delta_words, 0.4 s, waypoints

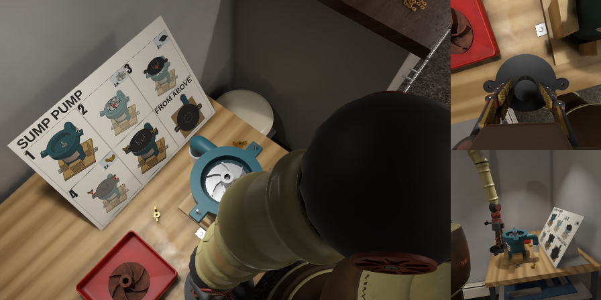R -18 910 109, 0 100 0, 81 0 59, 64. Camera 942, 0 90 44, 100 1 0

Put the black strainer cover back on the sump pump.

R right 0 tipaway 0 close 29
